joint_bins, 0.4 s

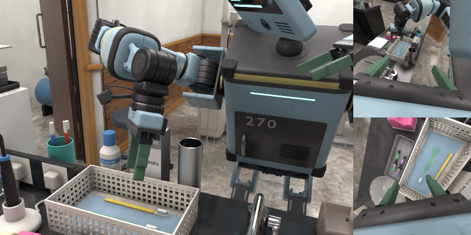R joints 153 46 -115 106 -85 77 109, 552 -257 171, 30 -7 -95, -77 -61 -20, 70. L joints 106 30 -24 135 -82 85 21, 336 52 361, 22 -85 -49, -98 -20 -9, 110. Torso joints 380. Camera 1055 13 493, -88 -32 -35, -35 94 2

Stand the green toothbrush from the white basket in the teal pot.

126 99 119 113 132 158 180 162 128 128 128 128 128 128 128 255 128
